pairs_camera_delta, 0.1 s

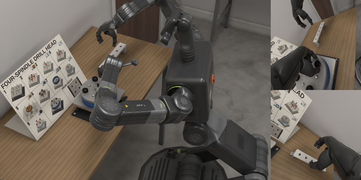R -139 -237 2018, 0 74 68, -88 -32 34, 59, tips 15 10 124, 24 84 125, 6 84 125, -10 40 66, -22 39 60. L -111 -33 1876, 0 73 69, 32 65 -69, 12, tips 11 -27 125, 20 -63 126, 7 -45 69, -10 -42 62, -22 -40 56. Camera 1391, 0 -73 -68

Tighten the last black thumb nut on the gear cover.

R: position x=+0 y=+0 z=+0 rotation rx=+0.1 ry=+0.0 rz=+0.0 grip=+1 thumb thumb_x=+0 thumb_y=-1 thumb_z=+0 index index_x=+0 index_y=+0 index_z=+0 middle middle_x=+0 middle_y=-1 middle_z=+0 ring ring_x=+0 ring_y=+0 ring_z=+0 little little_x=+0 little_y=+0 little_z=+0 | L: position x=-1 y=+0 z=+0 rotation rx=+0.0 ry=+0.0 rz=+0.0 grip=-12 thumb thumb_x=-4 thumb_y=-16 thumb_z=-2 index index_x=+4 index_y=+13 index_z=-3 middle middle_x=+0 middle_y=+0 middle_z=+0 ring ring_x=+0 ring_y=+0 ring_z=+0 little little_x=+0 little_y=+0 little_z=+0
